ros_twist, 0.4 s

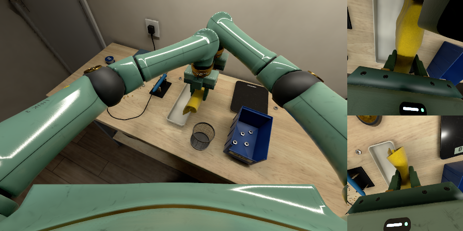R 578 -156 122, -2 -5 -100, -42 -90 5, 22. L 475 -104 124, -3 -8 -100, -42 -90 9, 41. Base. Head 0 58. Camera 114 0 547, 53 0 -85, 0 -100 0

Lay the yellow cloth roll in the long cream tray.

right_twist: {linear: {x: -0.004, y: 0.000, z: -0.032}, angular: {x: -0.10, y: 0.03, z: 0.00}}
right_gripper: {position: 0.018}
left_twist: {linear: {x: -0.005, y: -0.008, z: -0.032}, angular: {x: -0.11, y: 0.04, z: 0.00}}
left_gripper: {position: 0.037}
cmd_vel: {linear: {x: 0.000, y: 0.000}, angular: {z: 0.000}}
head: {pan: 0.00, tilt: 0.00}
